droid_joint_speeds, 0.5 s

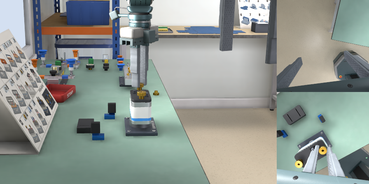R joints 94 29 -100 100 -88 82 -50, 608 -119 129, 0 0 -100, -86 -50 1, 24. L joints 89 52 -64 90 89 -115 37, 621 403 308, 0 0 -100, 0 -100 0, 128. Torso joints 680. Base. Camera 1125 1062 439, -39 -89 -26, -92 40 1

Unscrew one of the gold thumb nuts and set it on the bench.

[-0.01, 0.00, 0.02, 0.01, -0.01, 0.01, -2.06, 0.86, 0.00, 0.00, 0.00, 0.00, 0.00, 0.00, 0.00, 0.00, -0.002, 0.000, 0.000, 0.000]
